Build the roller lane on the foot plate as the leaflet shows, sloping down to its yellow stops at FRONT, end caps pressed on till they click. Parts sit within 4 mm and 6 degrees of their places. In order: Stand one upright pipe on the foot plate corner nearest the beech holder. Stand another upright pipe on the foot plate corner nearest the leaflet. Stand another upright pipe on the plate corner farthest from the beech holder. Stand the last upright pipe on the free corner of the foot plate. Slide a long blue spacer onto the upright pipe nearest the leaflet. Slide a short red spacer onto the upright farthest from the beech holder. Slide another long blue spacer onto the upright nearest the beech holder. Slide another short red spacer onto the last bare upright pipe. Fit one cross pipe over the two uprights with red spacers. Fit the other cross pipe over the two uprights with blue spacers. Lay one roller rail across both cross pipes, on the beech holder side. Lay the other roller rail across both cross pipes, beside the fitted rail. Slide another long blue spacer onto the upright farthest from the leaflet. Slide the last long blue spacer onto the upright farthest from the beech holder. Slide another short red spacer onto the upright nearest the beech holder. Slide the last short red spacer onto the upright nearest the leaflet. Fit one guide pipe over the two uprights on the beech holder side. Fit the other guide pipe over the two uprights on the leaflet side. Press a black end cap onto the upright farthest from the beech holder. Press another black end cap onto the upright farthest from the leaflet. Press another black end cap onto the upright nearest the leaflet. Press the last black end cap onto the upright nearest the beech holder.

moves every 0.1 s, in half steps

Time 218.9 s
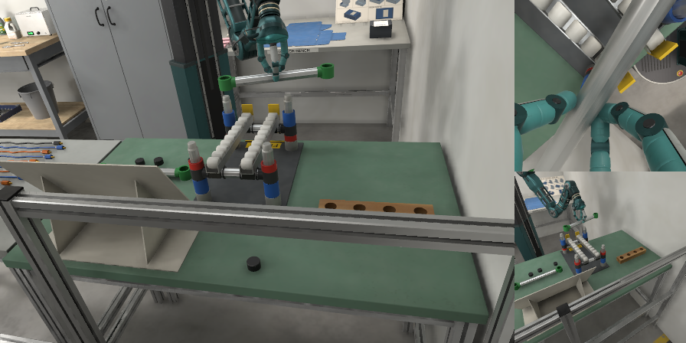C533 R503598533500600500496500600015t500465652i506503653m495503651e482591588

hold
hold
hold
hold
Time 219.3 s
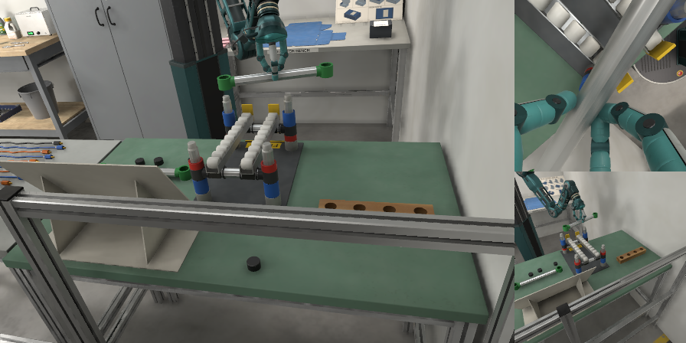C533 R502598533500600500496500600015t500465652i506503653m495503651e482591588

hold
R497496498498502499500 B500500500
R486486481497512493500
R477478460499526484500
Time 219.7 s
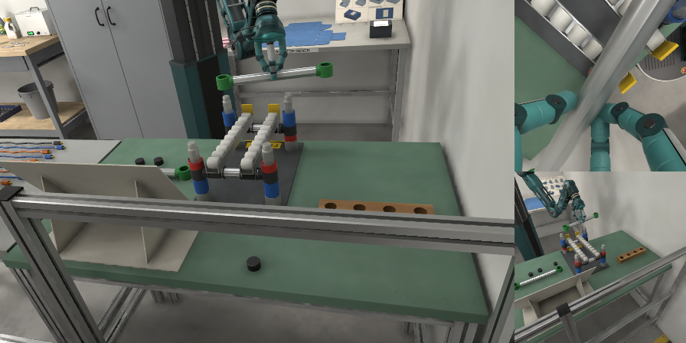C533 R501596530503600499502501600015t500465652i506503653m495503651e481590587

R473480445501544471500
R473486440501558460500
R479490442502564455500
R487490445504564452500
